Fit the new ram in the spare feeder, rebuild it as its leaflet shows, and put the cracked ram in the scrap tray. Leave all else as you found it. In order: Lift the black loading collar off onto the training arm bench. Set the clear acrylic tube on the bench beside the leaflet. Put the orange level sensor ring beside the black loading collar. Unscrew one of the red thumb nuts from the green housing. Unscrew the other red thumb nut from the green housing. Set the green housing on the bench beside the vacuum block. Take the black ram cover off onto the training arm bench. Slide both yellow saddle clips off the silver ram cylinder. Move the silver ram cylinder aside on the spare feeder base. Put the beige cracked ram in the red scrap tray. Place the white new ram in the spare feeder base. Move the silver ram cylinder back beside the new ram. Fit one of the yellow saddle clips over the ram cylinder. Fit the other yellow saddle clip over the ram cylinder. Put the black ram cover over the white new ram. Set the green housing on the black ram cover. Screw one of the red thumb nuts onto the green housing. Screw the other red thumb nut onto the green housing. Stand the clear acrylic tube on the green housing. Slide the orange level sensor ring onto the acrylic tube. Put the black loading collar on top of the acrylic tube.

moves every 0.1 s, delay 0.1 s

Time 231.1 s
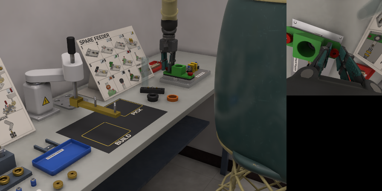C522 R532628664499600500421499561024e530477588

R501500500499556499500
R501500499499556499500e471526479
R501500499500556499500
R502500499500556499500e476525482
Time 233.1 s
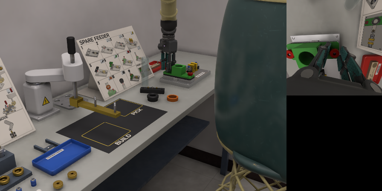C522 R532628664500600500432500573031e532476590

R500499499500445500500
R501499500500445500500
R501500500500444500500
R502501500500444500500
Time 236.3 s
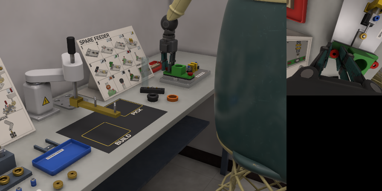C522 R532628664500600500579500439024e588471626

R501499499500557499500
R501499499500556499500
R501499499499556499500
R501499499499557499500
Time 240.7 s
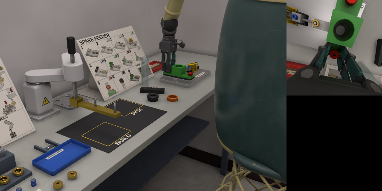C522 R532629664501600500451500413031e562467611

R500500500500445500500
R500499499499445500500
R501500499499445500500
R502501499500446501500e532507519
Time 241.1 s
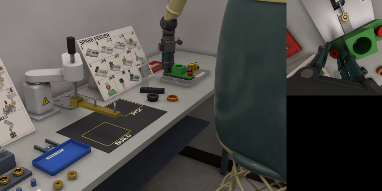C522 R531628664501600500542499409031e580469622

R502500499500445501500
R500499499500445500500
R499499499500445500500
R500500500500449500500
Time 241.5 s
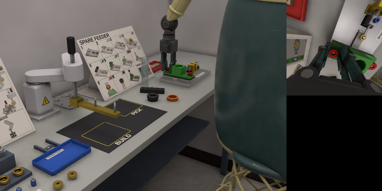C522 R532629664501600500592500460031e590472628

R501501500500468501500
R502500499500489501500
hold
hold
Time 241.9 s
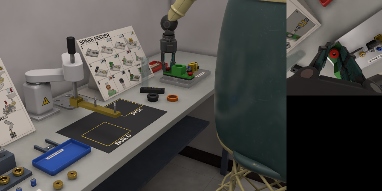C522 R532629664500600500600500509030e600476633

R501500499500501500484
hold
hold
hold
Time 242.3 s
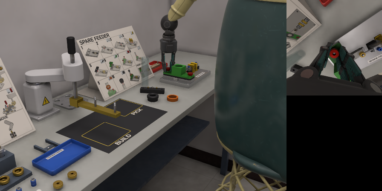C522 R532629664500600500600500509025e600476634

R501499499500505500500
R501499499500524499500
R501499499500545499500
R501499499500555500500
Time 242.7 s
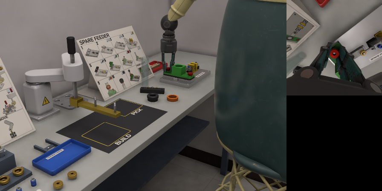C522 R532629664500600500600500495024e597475632

R501499499500557499500
R502499499500557499500
R502499499500557499500
R502499499500557499500
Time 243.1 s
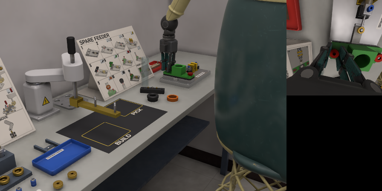C522 R532629664499600500565500424024e583470624

R502499499500557499500
R502499499499557499500
R502499499499557499500
R502499499500557499500
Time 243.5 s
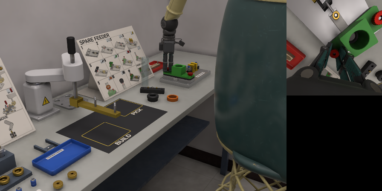C522 R532629664499600500487500401024e570467616

R502499499500557499500e462502477
R502499499499558499500
R502499499499557499500
R502499499500557499500
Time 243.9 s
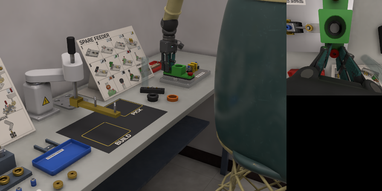C522 R532629664499600500418499443024e556468607

R502499499500557499500
R502499499500557499500
R502499499500557499500
R502499499500557499500e460518472
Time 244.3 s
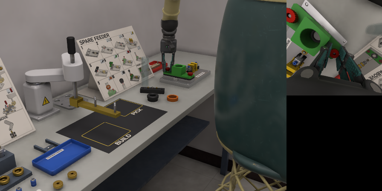C522 R532629664499600500403499522024e543471598

R502499499500557499500
R502499499500557499500
R502499499500557499500
R502498499499557499500
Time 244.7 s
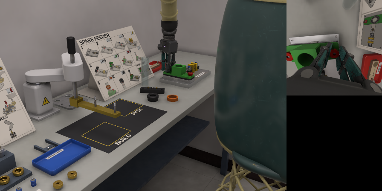C522 R532629664499600500451499587024e528478588

R502498499499557499500e468526477
R502499499500557499500
R501499499500554499500
R501499499500534499500
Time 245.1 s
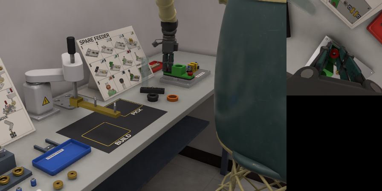C522 R532629664499600500532500595024e516488579

R502499499500513499514
R502499499500503499507
hold
hold
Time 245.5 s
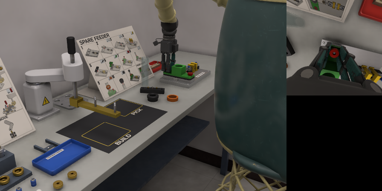C522 R532629664499600500559500581031e513491576

R499500501500497500500
R499500500500477500500e505495504
R500500500500457500500
R500499500500447500500
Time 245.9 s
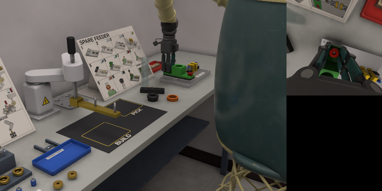C522 R532629664500600500546500589031e514490577

R500499500500445500500
R499499499500444500500e526479518
R501500499500444500500
R502499500500445501500
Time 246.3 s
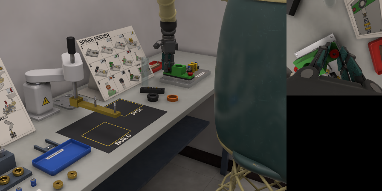C522 R531629664500600500467500595031e524481584

R502499500500445501500
R501500500500445500500e531484522
R499499499500445500500
R499499499500445500500
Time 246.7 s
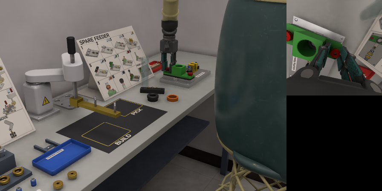C522 R532629665500600500408500539030e538473595

R501500499500445500500
R502500500500445500500
R502500499499445500500
R500499499499445500500
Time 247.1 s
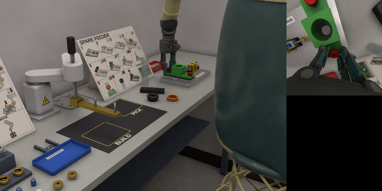C522 R532629664501600500409500458031e551469604

R500499500500444501500e530497518
R500499500500445501500
R500499499500445500500
R500500499500445500500
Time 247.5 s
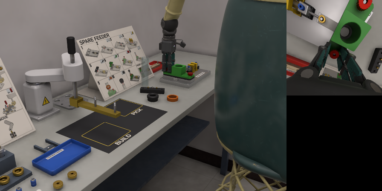C522 R532629664500600500471500404031e565467613

R500500500500445500500
R502500500500445500500
R502500500500445501500
R502500499500445501500
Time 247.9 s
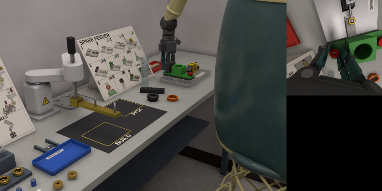C522 R532629664501600500551500414031e578469621

R501500499500446500500
R499500499500445500500
R499500499500449500500
R501500499500469500500
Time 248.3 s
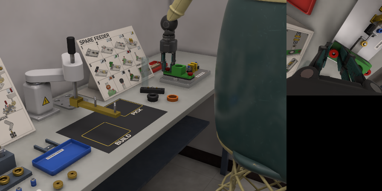C522 R532629664500600500598500480030e594474630

R502500500500489500500
R501500499
hold
R501500499500501501484
